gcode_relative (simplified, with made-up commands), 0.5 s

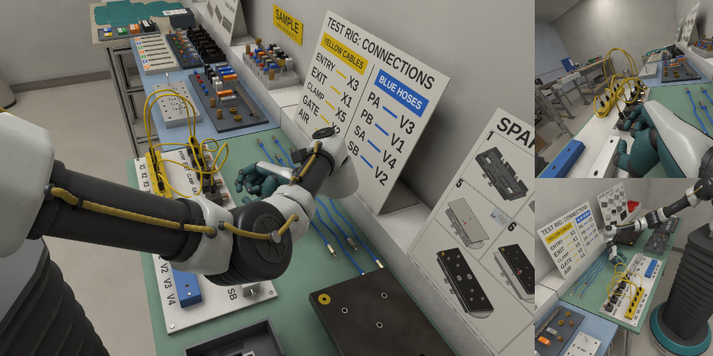R 413 -348 927, -34 74 -58, 87 48 10, 9, tips 17 30 106, 18 64 108, 7 43 74, -10 40 66, -21 39 59. Base. Camera -175 -461 1480, 77 7 -64, 9 -100 0

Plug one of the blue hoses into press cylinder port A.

G91 G1 X-0.8 Y-0.1 Z0.3 A0.0 B0.0 C0.0 S8.9
M100 (base) -48.8 -61.1 5.7
